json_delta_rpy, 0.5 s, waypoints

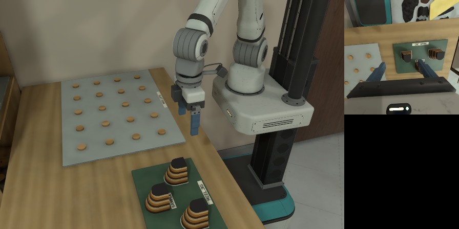R 419 352 201, 0 0 -100, -5 100 0, 90. Base. Camera 630 1005 709, -20 -79 -58, -97 25 0

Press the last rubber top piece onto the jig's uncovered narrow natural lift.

{"done": true}
